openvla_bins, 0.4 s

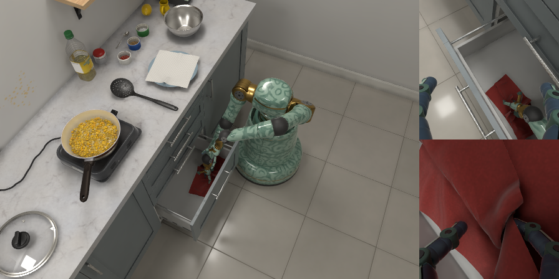R -14 259 2193, 0 82 58, -44 -52 74, 34, tips 0 -23 96, 0 21 96. L -11 104 1725, -50 68 54, -47 -73 49, 83, tips 0 48 97, 0 -48 97. Camera 2193, -3 -54 -84

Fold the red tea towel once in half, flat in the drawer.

109 148 118 113 102 150 86 128 129 129 128 128 129 128 128 128 128 128 128 255 128 128 128 128 128 128
